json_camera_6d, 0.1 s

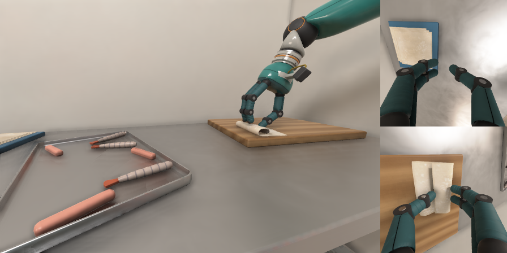R 171 -17 390, -42 90 9, -88 -39 -28, 28, tips 0 -24 146, 12 21 147, -12 21 147. L -430 -18 189, -8 90 43, 29 43 -86, 21, tips 0 20 145, 12 -18 147, -12 -18 147. Base. Head -18 12. Camera 961, 0 -98 -21
{"right": {"position": [0.171, -0.017, 0.390], "rotation": [0.215, 0.200, -0.956, -0.880, -0.385, -0.279], "gripper": 0.028, "thumb": [0.000, -0.024, 0.146], "index": [0.012, 0.021, 0.147], "middle": [-0.012, 0.021, 0.147]}, "left": {"position": [-0.430, -0.018, 0.189], "rotation": [0.954, -0.058, 0.293, 0.288, 0.431, -0.855], "gripper": 0.021, "thumb": [0.000, 0.020, 0.145], "index": [0.012, -0.018, 0.147], "middle": [-0.012, -0.018, 0.147]}, "base": [0.000, 0.000, 0.000], "head": [-0.313, 0.209]}

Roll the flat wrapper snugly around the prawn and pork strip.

{"right": {"position": [0.170, -0.015, 0.390], "rotation": [0.215, 0.199, -0.956, -0.892, -0.359, -0.276], "gripper": 0.032, "thumb": [0.000, -0.027, 0.146], "index": [0.012, 0.022, 0.147], "middle": [-0.012, 0.022, 0.147]}, "left": {"position": [-0.430, -0.016, 0.189], "rotation": [0.954, -0.058, 0.293, 0.289, 0.428, -0.856], "gripper": 0.021, "thumb": [0.000, 0.020, 0.145], "index": [0.012, -0.018, 0.146], "middle": [-0.012, -0.018, 0.147]}, "base": [0.000, 0.000, 0.000], "head": [-0.312, 0.209]}
